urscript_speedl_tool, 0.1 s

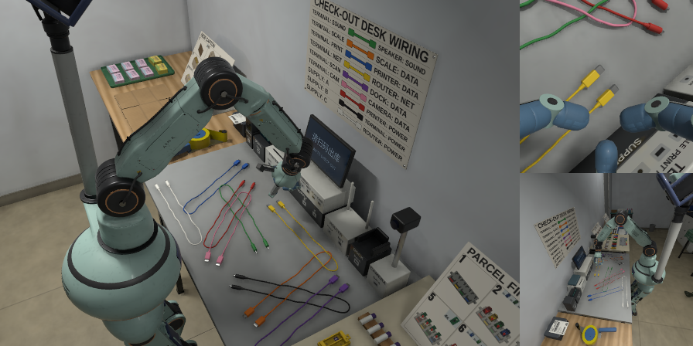R 64 978 1112, -21 89 40, 58 -21 79, 26, tips 0 -23 133, 18 10 133, -17 10 133. Base. Camera 1112, 0 63 77, 100 0 0

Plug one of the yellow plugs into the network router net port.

speedl(in_tool([-0.139, 0.015, 0.127, -0.22, 0.03, 0.27]), a=5)
rq_move(216)
set_thumb([0.000, 0.000, 0.000])
set_index([-0.012, -0.004, -0.007])
set_middle([0.000, 0.000, 0.000])
set_base([0.000, 0.000, 0.00])
